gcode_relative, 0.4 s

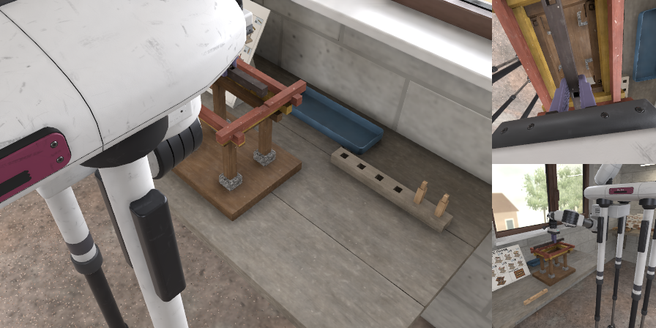R 558 202 312, 0 1 -100, 100 1 0, 17. Base. Camera -30 -476 925, 48 51 -72, 72 -69 -1

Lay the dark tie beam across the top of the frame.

G91 G1 X-1.8 Y-17.2 Z-18.2 A0.0 B0.3 C0.0 S0.4
